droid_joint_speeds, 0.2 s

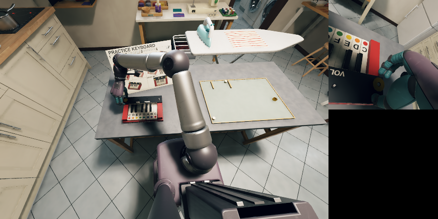R joints -16 58 40 62 2 83 -115, 437 375 77, 0 2 -100, -93 37 1, 41, tips 16 19 125, 24 75 125, 6 75 125, -10 40 66, -22 39 60. Torso joints 577. Base. Head -4 60. Camera 9 150 666, 50 -4 -87, -8 -100 0

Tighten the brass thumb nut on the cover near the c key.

[-0.51, 0.33, 0.05, -0.70, -0.80, 1.11, -1.41, 0.57, 0.000, 0.000, 0.000, 0.000, 0.000, 0.000, 0.000, 0.000, 0.000, 0.000, 0.000, 0.000, 0.000, 0.000, 0.000, 0.000, 0.000, 0.000, 0.00, 0.00, 0.00]
